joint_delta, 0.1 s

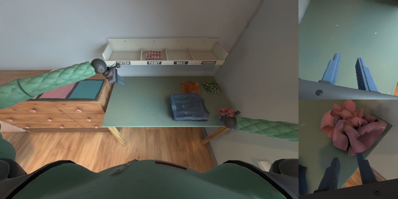R joints 54 84 -105 115 8 -61 111, 516 -652 844, 45 -49 -74, -61 -78 14, 33. L joints 64 60 -75 118 74 -57 -28, 725 213 1092, 31 -43 -85, -95 -17 -26, 30. Torso joints 869. Base. Head 0 52. Camera 136 -2 1621, 61 0 -79, 0 -100 0

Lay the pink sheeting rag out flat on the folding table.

R481495504496463497603495 B500500500
